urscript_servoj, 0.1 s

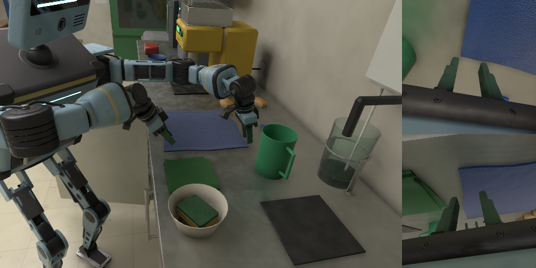R joints 130 -5 -94 94 -109 61 -126, 458 209 55, 35 47 -81, -80 60 0, 35. L joints 121 44 -83 64 -105 90 -117, 669 420 38, 19 16 -97, -69 72 -2, 35. Torso joints 366. Camera 944 -434 568, -42 74 -52, 85 53 8
servoj([2.2602, -0.0817, -1.6458, 1.6388, -1.9033, 1.0570, -2.2066]) # right
rq_move(173) # right
servoj([2.1060, 0.7658, -1.4464, 1.1137, -1.8398, 1.5670, -2.0419]) # left
rq_move(175) # left
set_torso([0.366])

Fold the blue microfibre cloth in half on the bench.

servoj([2.2432, -0.1023, -1.6602, 1.6162, -1.9235, 1.0451, -2.1988]) # right
servoj([2.1056, 0.7659, -1.4469, 1.1159, -1.8406, 1.5670, -2.0409]) # left
